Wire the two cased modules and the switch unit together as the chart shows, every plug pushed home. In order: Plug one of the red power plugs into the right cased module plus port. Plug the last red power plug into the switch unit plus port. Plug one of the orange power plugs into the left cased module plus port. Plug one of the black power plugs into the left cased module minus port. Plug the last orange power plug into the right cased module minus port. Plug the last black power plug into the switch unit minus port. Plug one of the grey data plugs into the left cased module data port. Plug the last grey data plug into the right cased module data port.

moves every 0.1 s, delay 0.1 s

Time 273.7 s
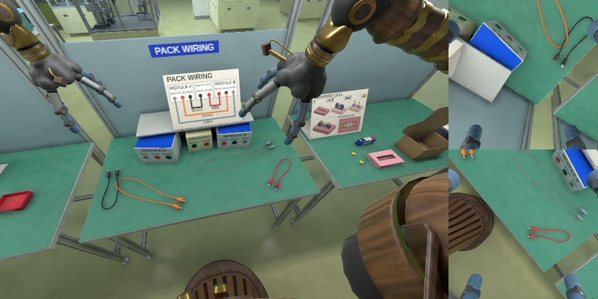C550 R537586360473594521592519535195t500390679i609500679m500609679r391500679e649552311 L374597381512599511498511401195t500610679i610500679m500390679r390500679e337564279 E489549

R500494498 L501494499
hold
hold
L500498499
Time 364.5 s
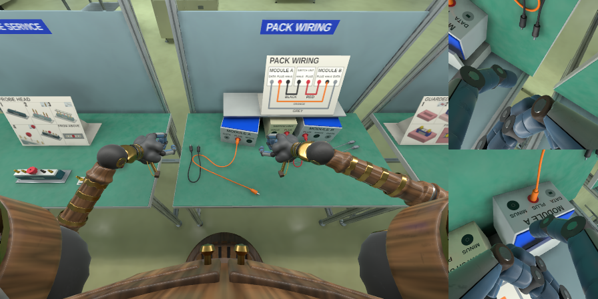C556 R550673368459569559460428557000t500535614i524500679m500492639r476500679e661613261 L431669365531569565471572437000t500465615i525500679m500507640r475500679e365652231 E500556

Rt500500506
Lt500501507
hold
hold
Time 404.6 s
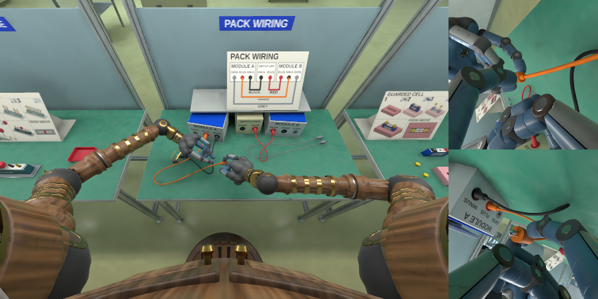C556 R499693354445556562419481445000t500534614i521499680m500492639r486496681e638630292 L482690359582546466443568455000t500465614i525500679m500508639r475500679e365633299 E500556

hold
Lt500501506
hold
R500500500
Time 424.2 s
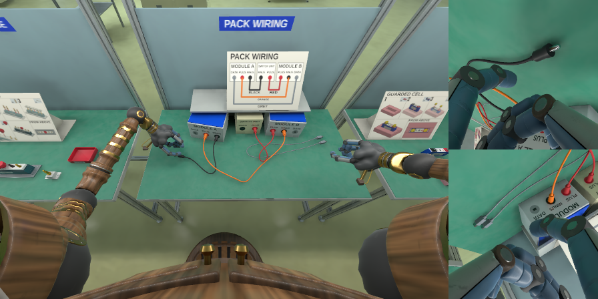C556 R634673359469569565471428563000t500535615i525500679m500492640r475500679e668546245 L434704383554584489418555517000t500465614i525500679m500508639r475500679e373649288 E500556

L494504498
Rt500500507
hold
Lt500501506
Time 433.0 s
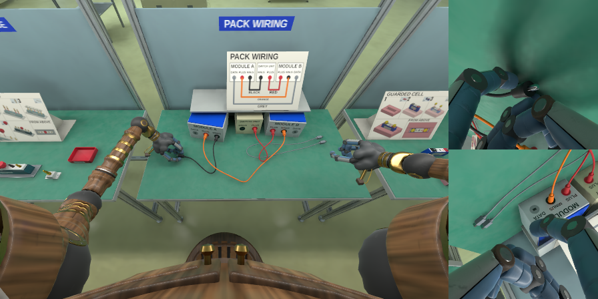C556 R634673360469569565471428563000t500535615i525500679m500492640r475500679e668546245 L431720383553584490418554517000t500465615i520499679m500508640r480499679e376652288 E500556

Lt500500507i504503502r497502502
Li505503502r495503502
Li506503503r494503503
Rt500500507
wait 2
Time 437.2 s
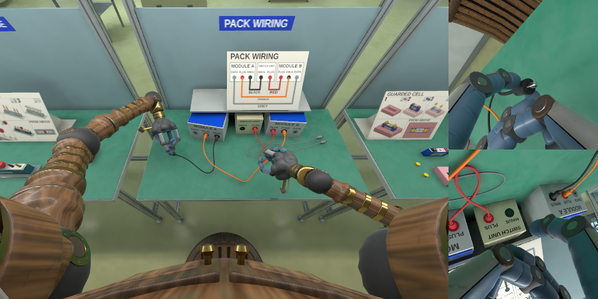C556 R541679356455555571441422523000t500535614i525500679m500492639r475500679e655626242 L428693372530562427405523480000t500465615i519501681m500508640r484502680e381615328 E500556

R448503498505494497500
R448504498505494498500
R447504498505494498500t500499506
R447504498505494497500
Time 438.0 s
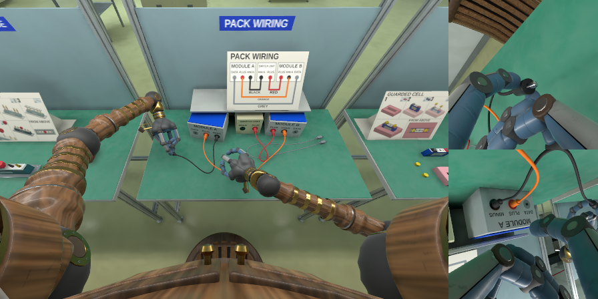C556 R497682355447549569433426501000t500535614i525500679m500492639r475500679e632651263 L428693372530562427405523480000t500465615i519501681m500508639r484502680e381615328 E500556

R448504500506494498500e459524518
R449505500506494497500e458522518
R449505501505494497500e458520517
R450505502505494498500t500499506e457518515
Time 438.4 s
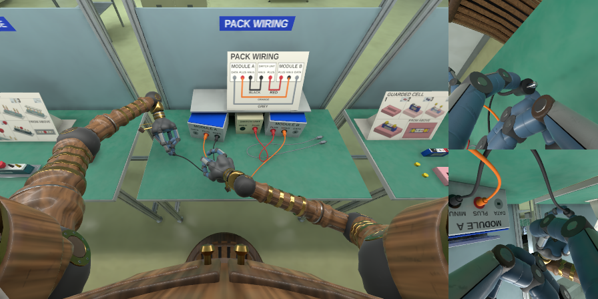C556 R474685356443546568430430488000t500535615i525500679m500492640r475500679e614662271 L428693372530562427405523480000t500465615i519501681m500508640r484502680e381615328 E500556

R453506503505494498500e459515512
R457506504505495498500e461513509
R463505504504495499500e466510507
R470505505503496499500t500500507 L501499498
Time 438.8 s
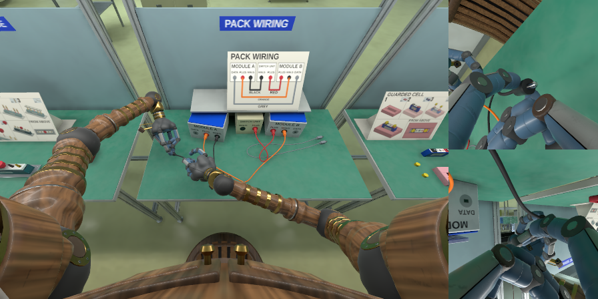C556 R453688357439544566429433478000t500535614i525500679m500492640r475500679e596669277 L428693372530562427405523480000t500465614i519501681m500508639r484502680e381615328 E500556

R478504507503497499500
R485504507
R493502505
hold
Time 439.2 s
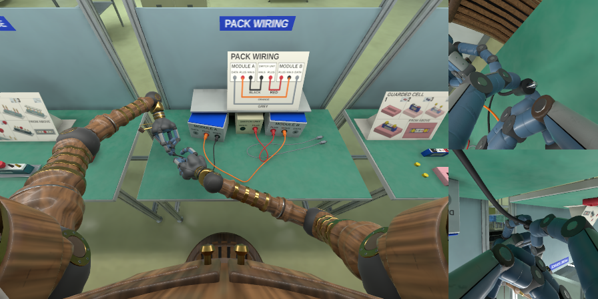C556 R443690360437543565429435473000t500535615i525500679m500492639r475500679e585672278 L428693372530562427405523480000t500465615i519501681m500508640r484502680e381615327 E500556

Rt500499506
hold
hold
hold
R502499499t500500507 L502498499
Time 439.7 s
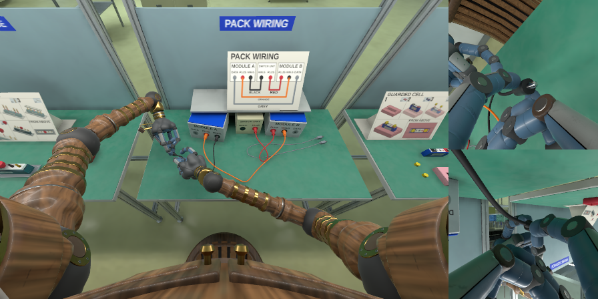C556 R443690360437542565429435473000t500535614i525500679m500492640r475500679e585672278 L428693372530562427405523480000t500465614i519501681m500508639r484502680e381615328 E500556

R503499499 L503498498
hold
R502499499
R501499499
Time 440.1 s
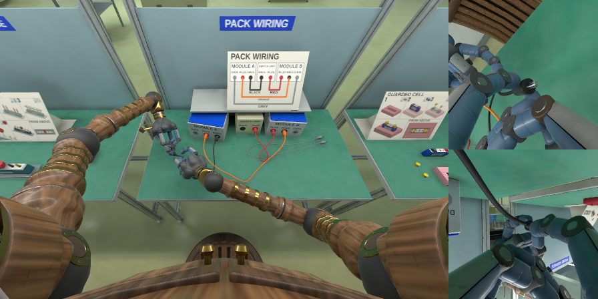C556 R443690360437542565429435473000t500535615i525500679m500492639r475500679e585672278 L429693372530562427405523480000t500465615i519500681m500508640r484502680e381616327 E500556

Rt500499506
hold
hold
hold
Rt500500507
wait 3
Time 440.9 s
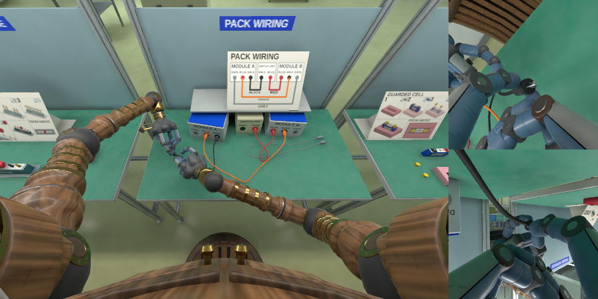C556 R443690360437542565429435473000t500535614i525500679m500492639r475500679e585672278 L428693372530562427405523480000t500465615i519500681m500508640r484502680e381616327 E500556

hold
Rt500499506
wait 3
Rt500500507
hold
hold
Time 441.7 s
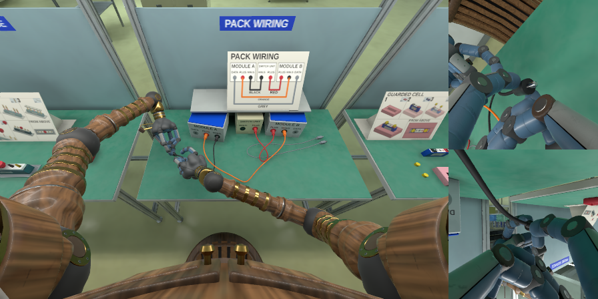C556 R443690360437542565429435473000t500535615i525500679m500492639r475500679e585672278 L428693372530562427405523480000t500465615i519500681m500508640r484502680e381616327 E500556

hold
hold
Rt500499506
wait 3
R494505503502500505500t500500507
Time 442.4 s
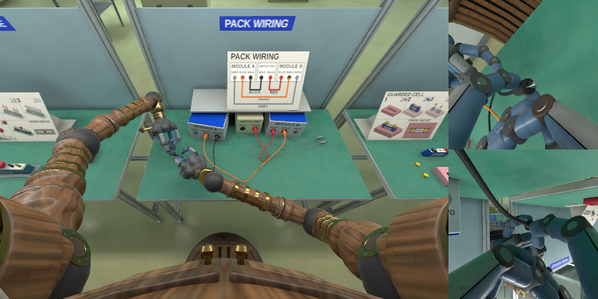C556 R443690360437542565429435473000t500535615i525500679m500492640r475500679e585672278 L428693372530562427405523480000t500465614i519500681m500508639r484502680e381616327 E500556

R487510508503499509500
R486511509502499509500
R488508509501500507500
R490505509501500504500
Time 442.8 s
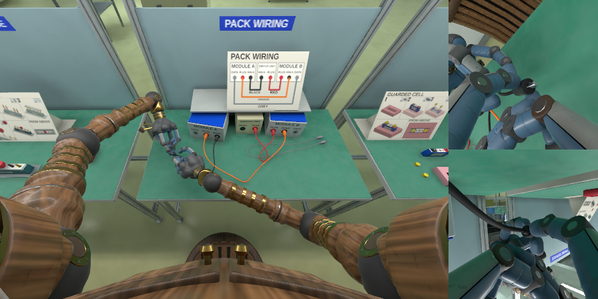C556 R438693364433534565436429471000t500535614i525500679m500492639r475500679e581674274 L428693372530562427405523480000t500465615i519500681m500508640r484502680e381616327 E500556

R493503506t500499506
R497502503
hold
hold
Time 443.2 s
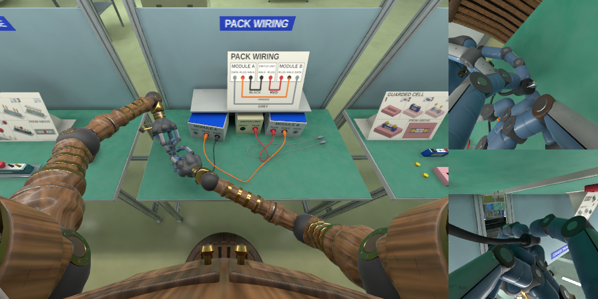C556 R435695367431532565438427470000t500535615i525500679m500492640r475500679e576676273 L429693372530562427405523480000t500465615i519500681m500508639r484502680e381616327 E500556

Rt500500507
hold
hold
hold
hold
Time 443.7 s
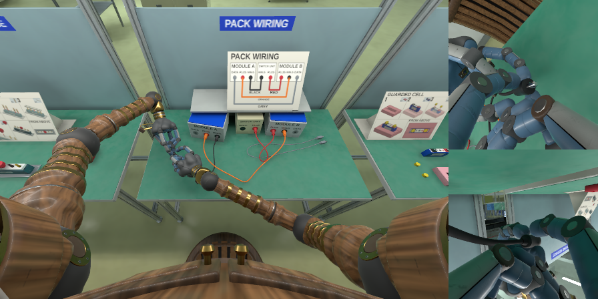C556 R435695367431532566438427470000t500535614i525500679m500492639r475500679e576676273 L429693372530562427405523480000t500465615i519500681m500508640r484502680e381616327 E500556

Rt500499506
hold
hold
hold
Rt500500507
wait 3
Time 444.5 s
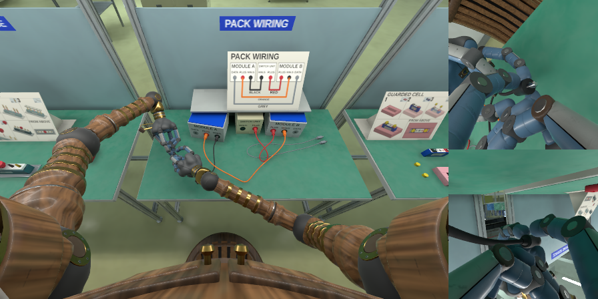C556 R435695367431532566438427470000t500535614i525500679m500492639r475500679e576676273 L429693372530562427405523480000t500465615i519500681m500508640r484502680e381616327 E500556

hold
Rt500499506
hold
hold
hold
Rt500500507
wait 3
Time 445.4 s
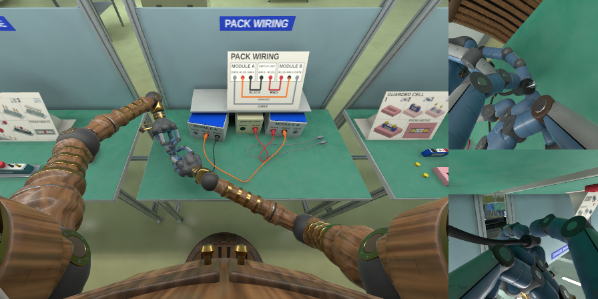C556 R435695367431532566438427470000t500535614i525500679m500492639r475500679e576676273 L429693372530562427405523480000t500465615i519500681m500508640r484502680e381616327 E500556

hold
Rt500499506
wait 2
R502499498
R503499497500500501500t500500507
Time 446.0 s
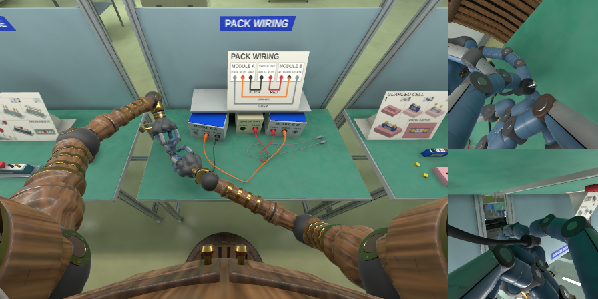C556 R435695367431532566438427470000t500535614i525500679m500492640r475500679e577676273 L429693372530562427405523480000t500465614i519500681m500508639r484502680e381616327 E500556

hold
hold
hold
hold
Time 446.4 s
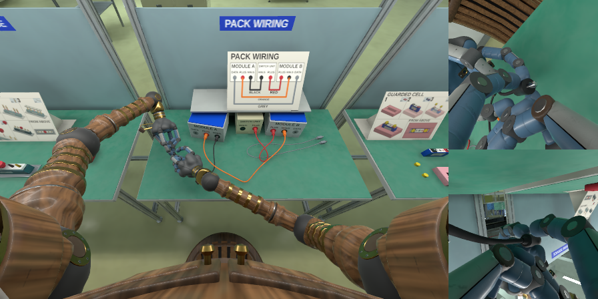C556 R435695367431531566439427470000t500535615i525500679m500492640r475500679e577676273 L429693372530562427405523480000t500465615i519500681m500508640r484502680e381616327 E500556

Rt500499506
R501499498
hold
hold
Rt500500507
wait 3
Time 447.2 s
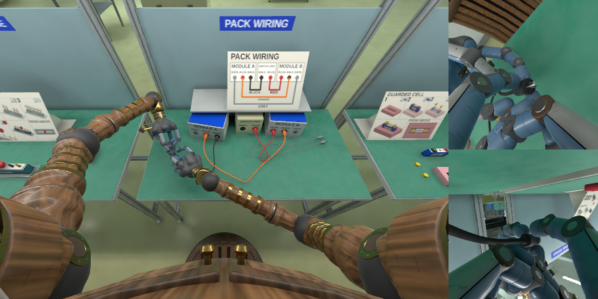C556 R435695366431531566439427470000t500535614i525500679m500492639r475500679e577676273 L429693372530562427405523480000t500465615i519500681m499508640r484502680e381616327 E500556

hold
Rt500499506i492500500r508500500
hold
Ri492500499r508500499
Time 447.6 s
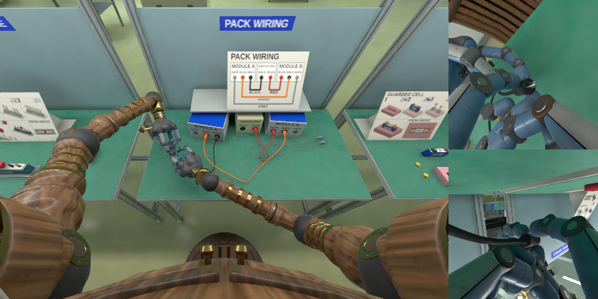C556 R435695366431531566439427470000t500535615i524500679m500492640r476500679e577676273 L429693372530562427405523480000t500465615i519500681m499508640r484502680e381616327 E500556

Ri489500496r511500496
Rt500500507i488500496r512500496
Ri488500495r511500495
Ri488500495r511500495
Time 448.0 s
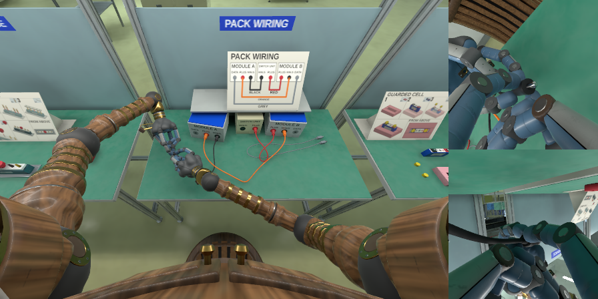C556 R435695366431531566439427470000t500535615i513500678m500492639r488500678e577676273 L429693372530562427405523480000t500465615i519500681m499508640r484502680e381616327 E500556

Ri486500493r513500494
Ri487500493
Rt500499506
hold
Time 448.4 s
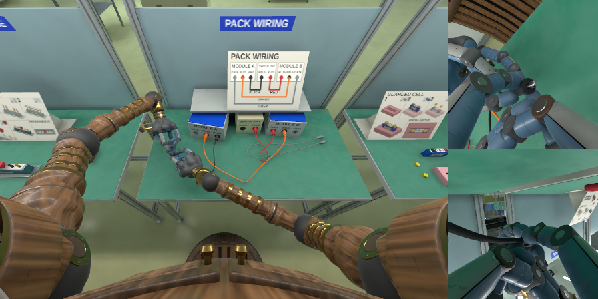C556 R435695366431531566439427470000t500535615i512500678m500493640r488500678e577676273 L428693372530562427405523480000t500465615i519500681m499508640r484502680e381616327 E500556

hold
Li505500500r492500500
Li507500501
Li508500500r492500500
Lt500501506i504500500r492500501
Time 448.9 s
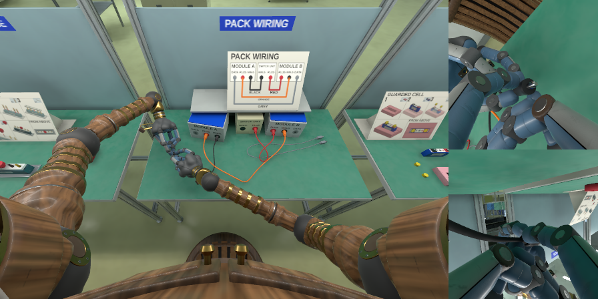C556 R435695366431531566439427470000t500535614i512500678m500492639r489500678e577676273 L429693372530562427405523480000t500465615i522500681m499508640r480502679e381616327 E500556

Li500500499r497499500
Li499500499r499498500
hold
Lt500500507i499500499
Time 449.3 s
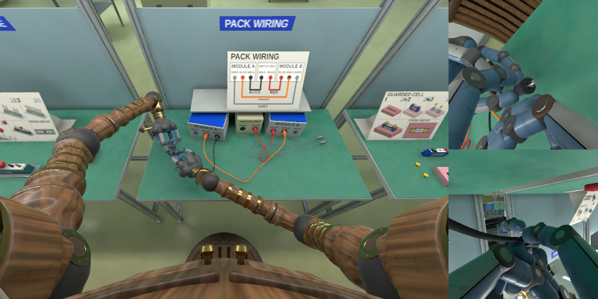C556 R435695366431531566439427470000t500534615i512500678m500492640r489500678e577676273 L429693372530561427405523480000t500466614i525500680m499508640r475501680e381616327 E500556

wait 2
L496490508500499500500e506485511
L492482516502498500500e504473516
L492481515506493500500t500501506e487473503
R503499498 L494486508510488500500e469483485
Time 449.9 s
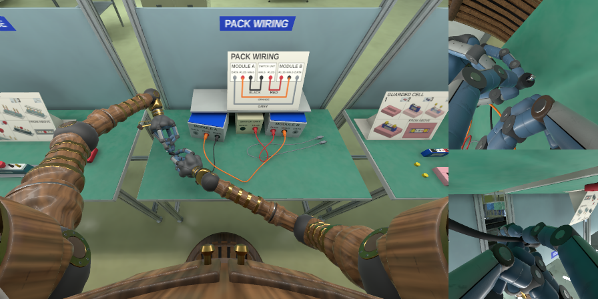C556 R435696366431531566439427471000t500535614i512500678m500492639r489500678e577676272 L426689377532563429405523478000t500465615i524500679m499508640r475501679e379607330 E500556

R512497496499502501500 L494488503512485500500
R523495496497506502500 L495490501513484500500
R535494500494510503500 L497492500513485500500t500500507
R543495504492513504500 L498492500512485500500
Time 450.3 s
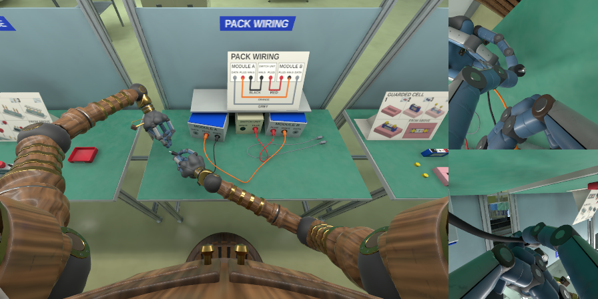C556 R441695366433532568439425475000t500534615i512500678m500492640r489500678e581676270 L424685379543573447411527465000t500465614i524500679m499508640r475501679e366604320 E500556

R546496508491515505500 L498492500512485500500e472509463
R546496510490516505500 L497492500512485500500e474510461
R545496510490516505500 L496493499512485499500e476508460
R545496511490516505500 L496493498513485500500t500501506
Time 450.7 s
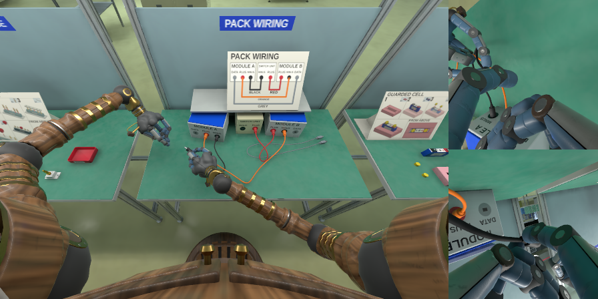C556 R460693369446537576441419498000t500535614i512500678m500492639r489500678e588675264 L423682381551581472420534451000t500465615i524500679m499508640r475501679e352606304 E500556

R545496512490516505500 L496493498513485500500
R545496512490516505500e501501490 L497492497512485500500
R546497514490517505500e498502489 L497493496512485500500
R545497515491517505500e495503491 L497493496512486500500t500500507
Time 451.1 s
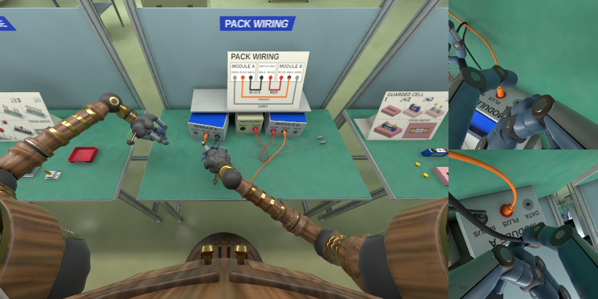C556 R480692375461545580451416523000t500534615i512500678m500492640r489500678e593675260 L421680382554584500432544441000t500465615i524500679m499508640r475501679e343609286 E500556

R544497515491516504500e492504493 L497493495512486500500
R545498516490516504500e488504494 L498494495513486500500
R544499517490516505500e483505495 L498494494513485500500
R543499518490516505500e477507496 L497494493512485500500e496508463
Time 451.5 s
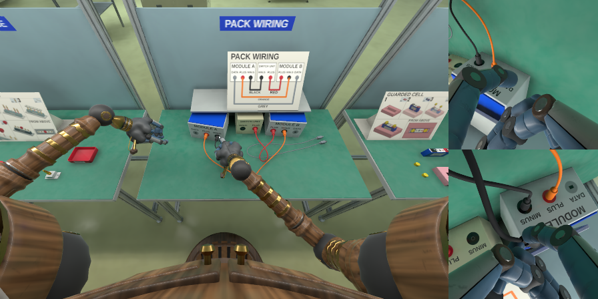C556 R500691382477555580465418546000t500535614i512500678m500492640r489500678e591676257 L419677381551582527445555437000t500465614i524500679m499508639r475501679e338613268 E500556

R542500520490516505500e467508497 L498495492512486500500t500501506e499510464
R539501520491515504500e459509498 L499496492512487500500e505520464
R527501514494511502500e463507499 L499497494508491500500
R514501507497506501500e472504499 L499497495504495500500
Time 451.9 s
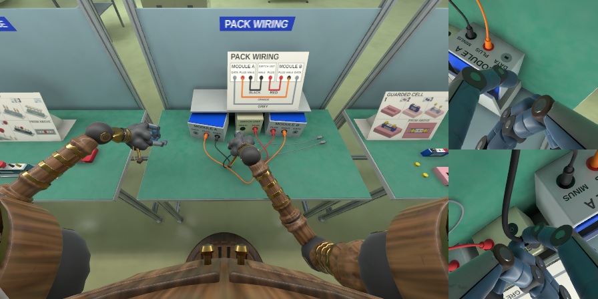C556 R518692391490565575484424564000t500534614i512500679m500492640r489500678e579679255 L418675380542574552459567438000t500465615i524500679m499508640r475501679e338619251 E500556

R509500506498504501500e477503499 L500497496503497500500t500500507
R508500506499504501500e478503500 L501498496502497500500
R508500504499504501500e479502500 L501498496502497500500
R509500504498503500500e483501503 L500498495503497500500
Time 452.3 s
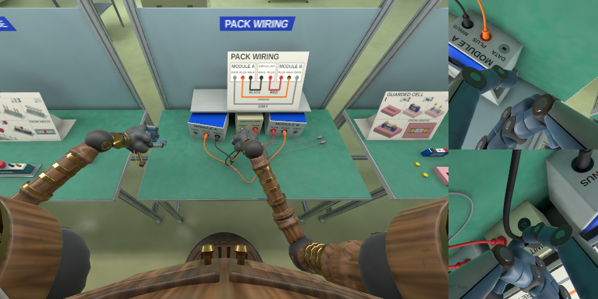C556 R523693395494568573491427568000t500535615i512500679m500492640r489500678e570680255 L417674378539572558463570439000t500465614i524500679m499508639r475501679e340623246 E500556

R508500505498503501500e486500505 L499498495503497501500
R508503506498503501500e501498510 L500498496t500501506
R508505510498504501500e525495522 L501498498
R509504514499504501500e530493527
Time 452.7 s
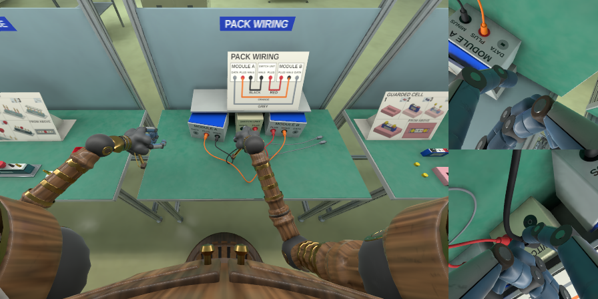C556 R527695398497571570496430571000t500535614i512500679m500492639r489500678e570680261 L416674377536570562465572440000t500465615i524500679m499508640r475501679e342627242 E500556

R506501510e517495518
Re505498507 Lt500500507
R500498498500500501500
hold
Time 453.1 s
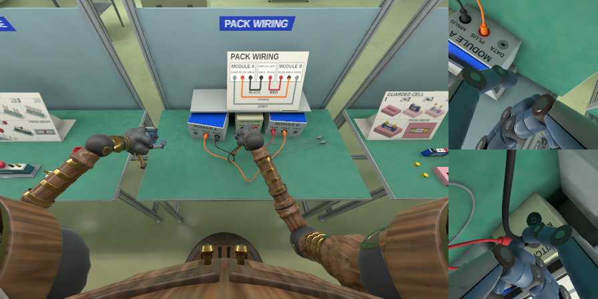C556 R528696402499572569498431572000t500535615i512500679m500492640r489500678e573678264 L416674377536570562465572440000t500465614i524500679m499508639r475501679e342626241 E500556

hold
R502500499 Lt500501507
Lt500501506
hold
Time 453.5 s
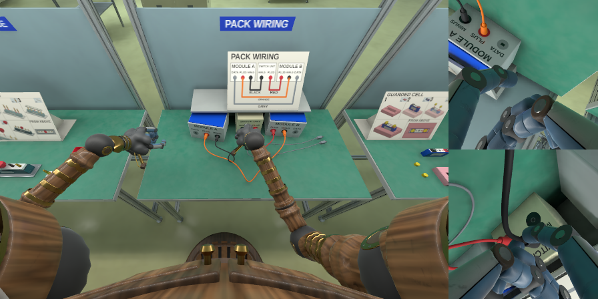C556 R529695402499572569499431572000t500535614i512500679m500492639r489500678e573678264 L416674377536570562465572440000t500465615i524500679m499507640r475501679e342626241 E500556

L502499500
hold
Lt500500507
hold
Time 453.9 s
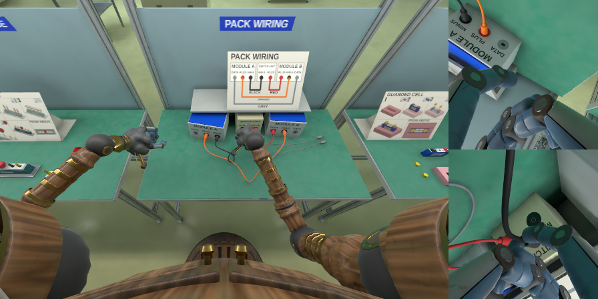C556 R529695402499572569499431572000t500535615i512500679m500492640r489500678e573678264 L416674377536570562465572440000t500465615i524500679m499508639r475501679e342626242 E500556

hold
R501508500499499500500
R501518503498498500500 Lt500501507
R501522507498497500500 Lt500501506
R501521509497497500500
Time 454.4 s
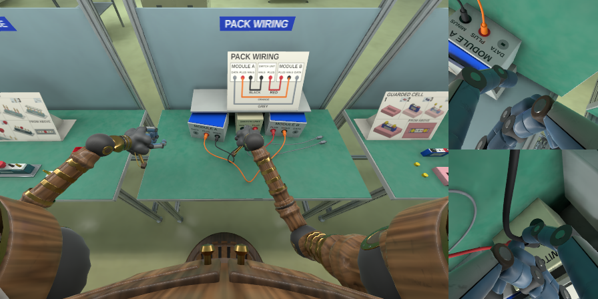C556 R528701403498573568497432573000t500535614i512500679m500492639r489500678e574678265 L416674378536570562465572440000t500465615i524500679m499507640r475501679e342626242 E500556

R501517511
R501512513498498500500
R501507512 Lt500501507
R501503509
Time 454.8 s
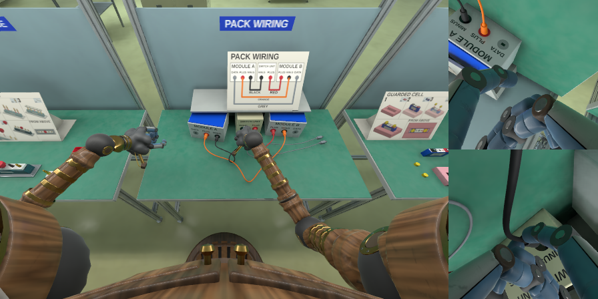C556 R528708409496576565495435576000t500535615i512500679m500492640r489500678e579676271 L416674377536570562465572440000t500465614i524500679m499508640r475501679e342626242 E500556

R501501504 Lt500500507
hold
hold
R501498502 Lt500501506
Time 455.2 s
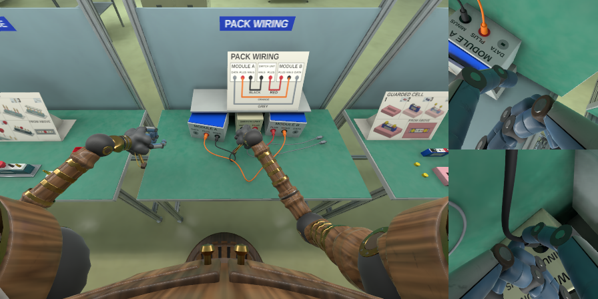C556 R528709411496576565495435576000t500535614i512500679m500492639r489500678e581675275 L416674377536570562465572440000t500465615i524500679m499508640r475501679e342626242 E500556

R502498505
R502498506 L501499499
R501499506
R501499505 Lt500500507
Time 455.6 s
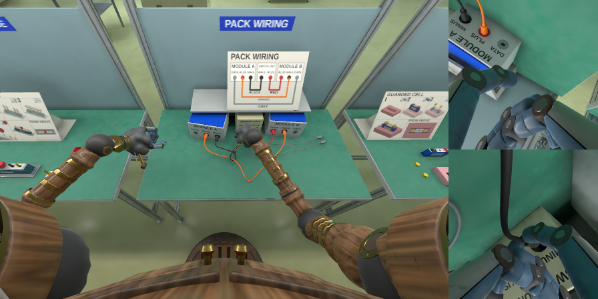C556 R528709413496576565495435576000t500534615i512499679m500492640r489500678e582673278 L416674377536570562465572440000t500465614i524500679m499508640r475501679e342626241 E500556

R500500504
R501500503
Re504497505
hold
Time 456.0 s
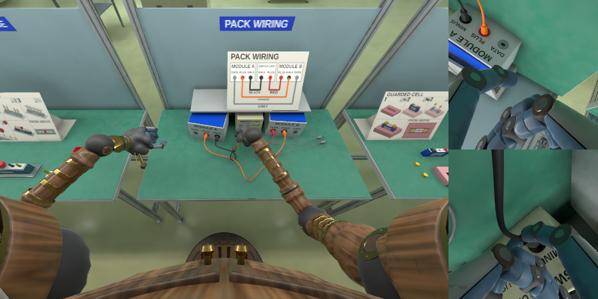C556 R528709415496576565495435576000t500535614i512498678m500492640r489497678e582673280 L416673377536570562465572440000t500465615i524500679m499508639r475501679e342626242 E500556

Lt500501506
R502499502
R502499505
R502500508
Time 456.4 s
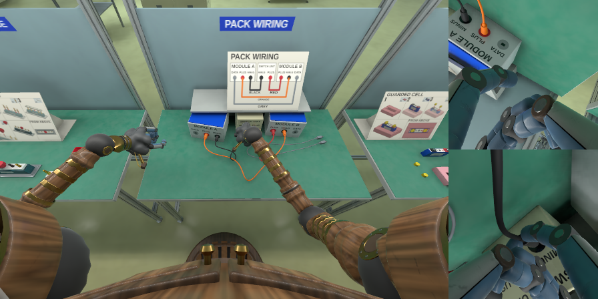C556 R528709415496576565495435576000t500534615i512496678m500492640r489496678e583672281 L416674378536570562465572440000t500465615i524500679m499508640r475501679e342626242 E500556

R502499510 Lt500500507
R502498510501500501500
R503498511i487506493r512507494
R503498511t500500507i487507493r512508494
